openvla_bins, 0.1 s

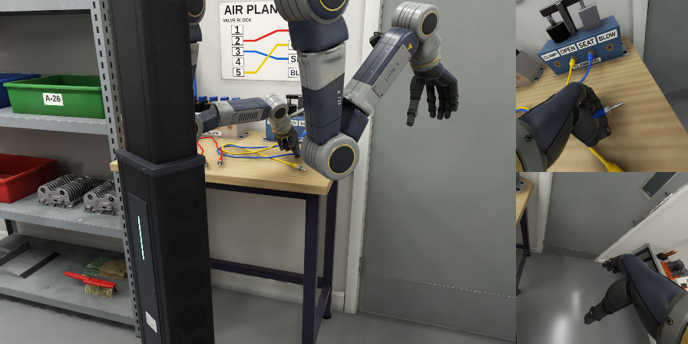R 381 -127 944, 1 94 34, 75 -23 62, 96, tips 15 -12 123, 21 106 124, 4 106 125, -13 107 122, -28 104 102. L 138 -51 1394, 33 90 30, -8 34 -94, 5, tips 18 -32 106, 18 -60 108, 7 -44 70, -10 -40 62, -21 -39 56. Base. Camera 1276, -1 -94 -34

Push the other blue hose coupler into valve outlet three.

128 128 128 128 128 128 255 128 128 128 128 128 128 128 128 128 128 128 128 128 128 128 128 128 128 128 128 128 0 128 127 128 128 128 128 128 128 127 128 128 127 128 128 128 128 128 128
